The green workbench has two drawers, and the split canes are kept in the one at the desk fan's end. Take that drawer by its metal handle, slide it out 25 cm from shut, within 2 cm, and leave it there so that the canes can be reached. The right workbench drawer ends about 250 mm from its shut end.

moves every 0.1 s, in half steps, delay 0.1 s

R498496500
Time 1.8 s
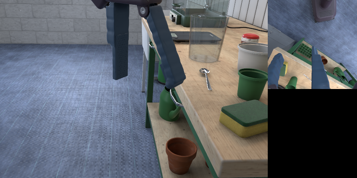C525 R495549366500600500426500567116e455429352

R498500500
R498510500e500514500
R498522498e500526500
R498534498e500538500
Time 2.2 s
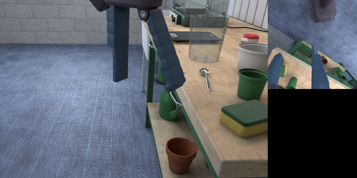C525 R495552366500600500426500567116e455432352

R498542500e502546500
R496548501e502550502
R496548501e502548502
R498538498e500540500
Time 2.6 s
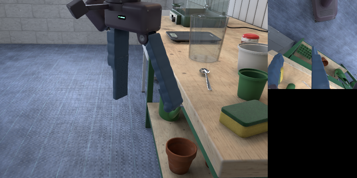C525 R496563366500600500426500567116e456443352

R498534498e500538500
R496536499e500540500
R496538501e500542500
R498538500e500542500
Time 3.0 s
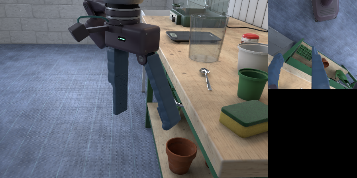C525 R495572366500600500426500567116e456451352

R498536500e500542500
R498536498e500542500
R498540498e500544502
R498540500e500544502
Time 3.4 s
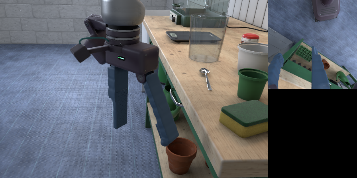C525 R495581365500600500426500567116e456461352

R498538500e500542500
R496532501e498538500
R498522500e496530499
R498508500
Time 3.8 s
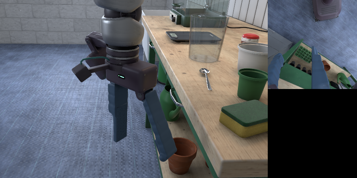C525 R495589366500600500426500567116e455469352

hold
hold
hold
hold
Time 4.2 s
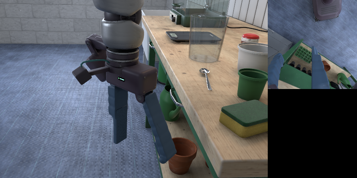C525 R495589366500600500426500567116e455469352

R498498502499500496489
R497500507499498494478
R496500511496496491500
R497500517495494487481
R499500525494492481500
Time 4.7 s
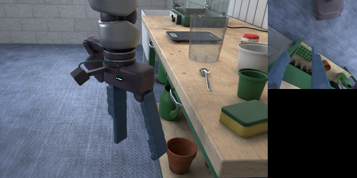C525 R495590368505600498424505565091e452468357

R500500529494490479488
R499502535493490475500
R502504538492490473488
R500504539490490471500
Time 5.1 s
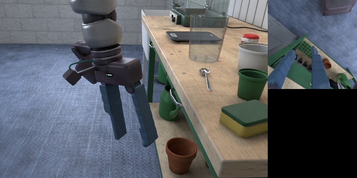C525 R496591374523597493422522559069e442468371

R502500538490488471488
R504498538492488471500
R505500536492490473500
R505498524494492483500
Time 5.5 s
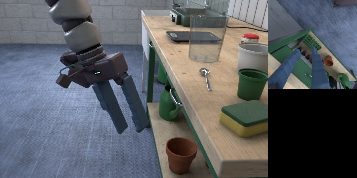C525 R497592383543589489425543550051e427474389

hold
Re506496491
hold
Re508494490
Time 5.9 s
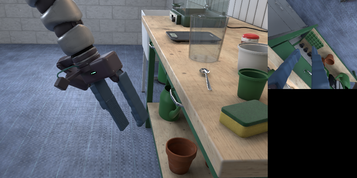C525 R498592385548587488426547547051e426475390

hold
Re509496492
hold
Re508496490
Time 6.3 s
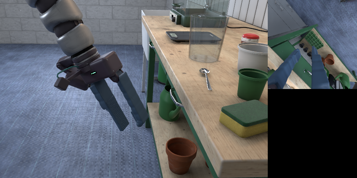C525 R498592385548587488426547547051e428474389

hold
Re510496490
hold
Re512496487
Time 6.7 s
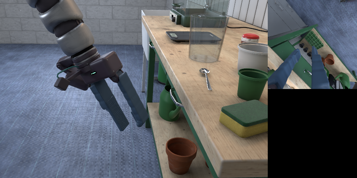C525 R498592385548587488426547547051e429473387

hold
Re511496485
Re515496483
Re515496483
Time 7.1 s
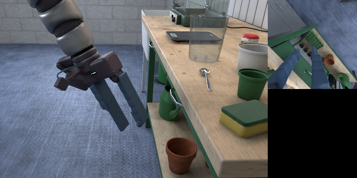C525 R498592385548587488426547547051e432472384

Re515498483
Re514498481
Re514500479
Re515500474
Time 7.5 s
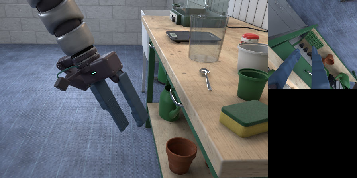C525 R498592385548587488426547547051e435472379

Re517502472
R502498508498498492489e501508504
R507500525494494481500e471520559
R508500539490490473500e452534592
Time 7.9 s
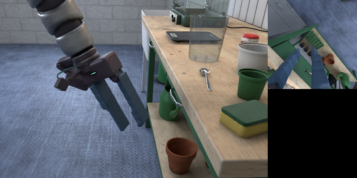C525 R498592386552585488427551546044e434474382

R509498543490488471500e443544598
R510500541490490471500
R512504538490490471500
R512504538490488471500
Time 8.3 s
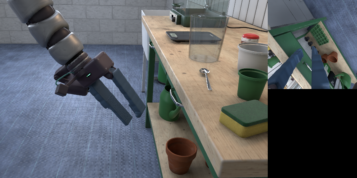C525 R501593395569571487436568535040e422485402

R512500540490488471500
R514500538490490469500
R514500538492490469500
R514500540492488469500
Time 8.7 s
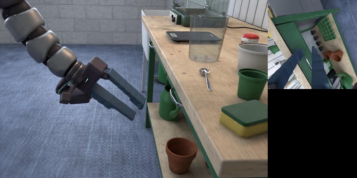C525 R505594405584554489450583524040e414499414

R516500540490488469500
R518500539490488469500
R519500541490488471500
R521496541492488469500
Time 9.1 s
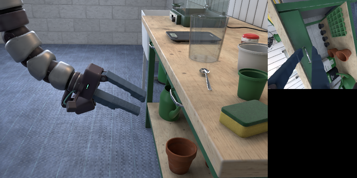C525 R509595414594534494467593514040e412515422

R520498537492488469500
R521500532490488471500
R521496532492488473500
R520496527493490475500
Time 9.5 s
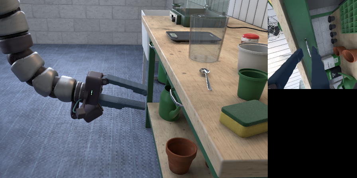C525 R513595424599514500486599505040e413531426

R516496519494492479500
R513498512495494485500
R509496504496496491500
R506496499499498494500
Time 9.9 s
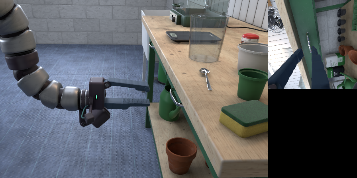C525 R516595429600501505499600501040e416540425

R503496495
hold
hold
hold
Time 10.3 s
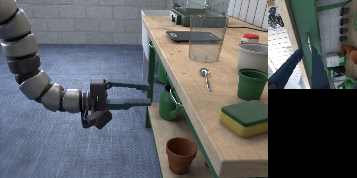C525 R517595429600500506500600500040e417541425

hold
hold
R499494496
hold
hold
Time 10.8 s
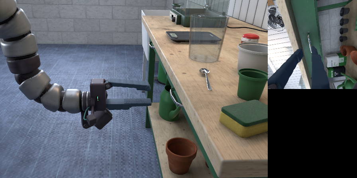C525 R517595428600500506500600500040e417540425

hold
R506496499
R515496501
R522496499
R531494500500498500500
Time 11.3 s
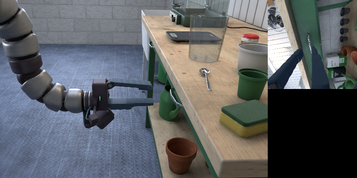C525 R520595429600499505501600500040e420540424

R535494501
R535494503
R535494501
R535496499
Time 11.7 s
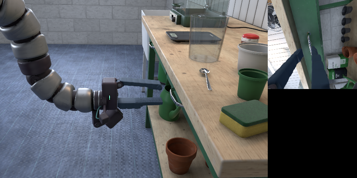C525 R528594429600499505501600500040e427540421

R531496500
R533494501
R533494501
R533496499
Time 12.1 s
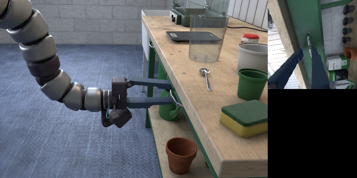C525 R536594429600499505500600500040e434541418

R525496501
R518494500
hold
hold
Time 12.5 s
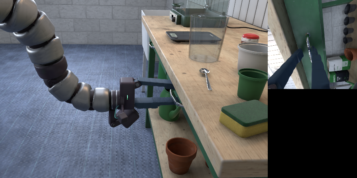C525 R540594430600500506500600500040e437541416

hold
R500496498
R500496498500500500488
R500494498
R500490500500500500482
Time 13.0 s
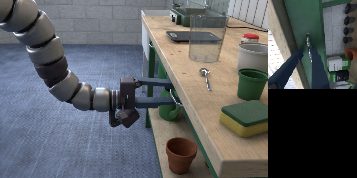C525 R540593430600500506500600500030e438541415

hold
R500492500
R500492500500500500482
hold
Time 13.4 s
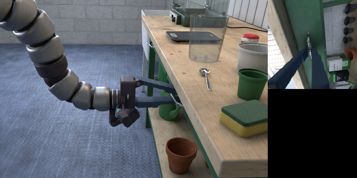C525 R540593430600500506500600500015e437540416

hold
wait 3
R498492498
R496494499
R489494498
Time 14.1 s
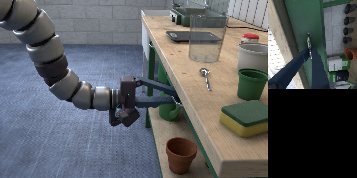C525 R540593430600500506500600500010e437540416

R483494497
R477494497
R469496496
R460496496
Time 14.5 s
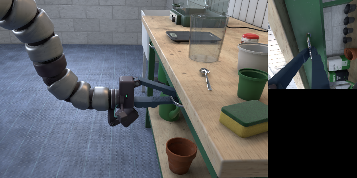C525 R538593429600500506500600500010e435539417

R460496496
R462494496
R464494495
R463494498
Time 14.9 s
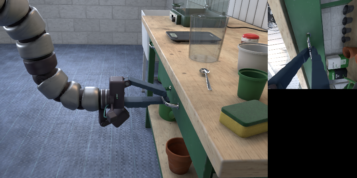C525 R530593429600500507500600500010e428539420

R463494498
R461494498
R463494498
R463496498
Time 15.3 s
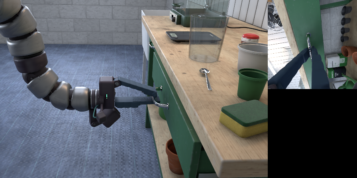C525 R522593429600500507500600500010e421538423

R463496498e473498518
R462496496
R462496496
R462496496
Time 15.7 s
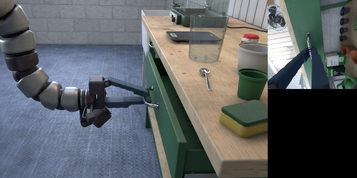C525 R514593428600500507500600500010e414538426

R462496494
R460494494
R460494496
R462494496
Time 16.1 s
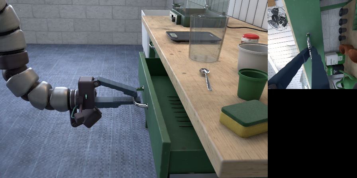C525 R506593428600500507500600500010e406539428

R464494495
R462494496
R460494494
R462494494
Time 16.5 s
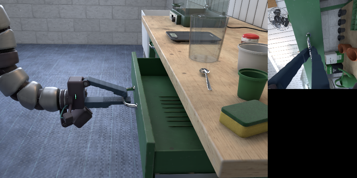C525 R498593427600500507500600500010e397539430

R464494493
R462494494
R462494494
R462494494
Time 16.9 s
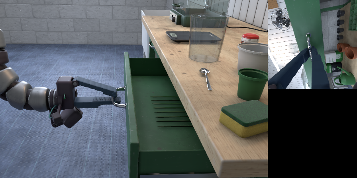C525 R490593427600500507500600500010e389540432

R464496495
R468496494
R473496495
R474496495
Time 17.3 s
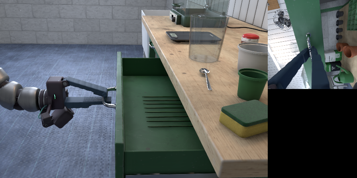C525 R483593427600500506500600500010e381540433

R476496495
R480496494e489498504
R485496495
R489496496
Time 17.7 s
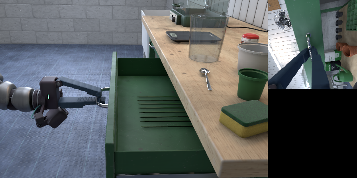C525 R479593426600500506500600500010e378540433

R493496495
hold
hold
R497496496500500500530
hold
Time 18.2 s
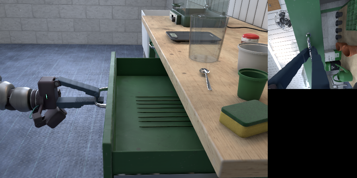C525 R478593426600500506500600500010e377540433

hold
R500496498
R500496498500500502520
R500502500
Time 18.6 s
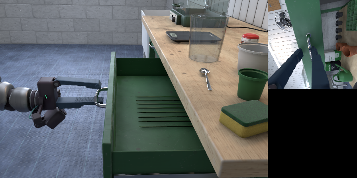C525 R478593426600500506500600500043e377540433

R498506500500500500530
R492508500
R485504499500500500530
R475500497
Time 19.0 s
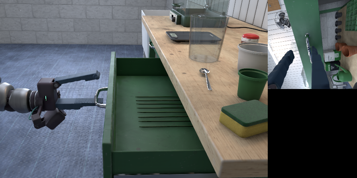C525 R477594426600500506500600500083e375542434

R466498495500500500526
R458498496
R456498497
R454498497
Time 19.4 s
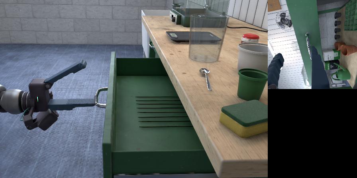C525 R469595426600500507500600500116e366543434

R456498495
R456498495
R458496494
R458496494
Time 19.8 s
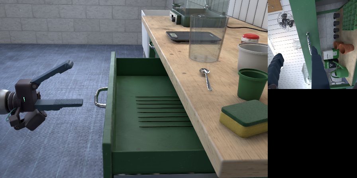C525 R459595425600500507500600500116e355543433

R460496496
R471496498
R481496498
hold
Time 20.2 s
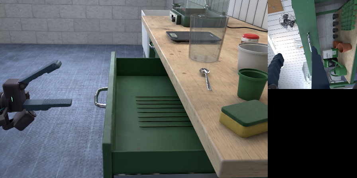C525 R451595425600500507500600500116e348543432

hold
hold
hold
hold
